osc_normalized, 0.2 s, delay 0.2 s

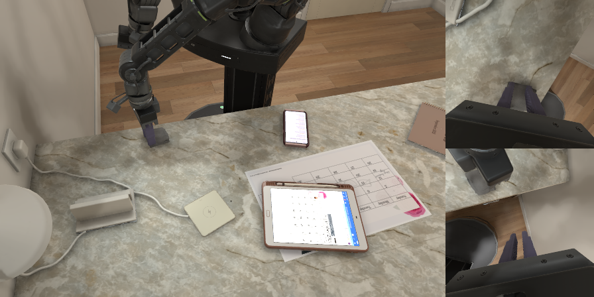R 425 -138 137, 18 -25 -95, 65 -70 31, 14. L 537 -3 18, 0 0 -100, -53 -85 0, 28. Camera 1011 530 774, -56 -32 -76, -51 86 2

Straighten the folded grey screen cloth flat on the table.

[0.000, 0.000, 0.000, 0.000, 0.000, 0.000, 0.74, -0.025, 0.016, 0.067, 0.000, 0.000, 0.000, 0.49]
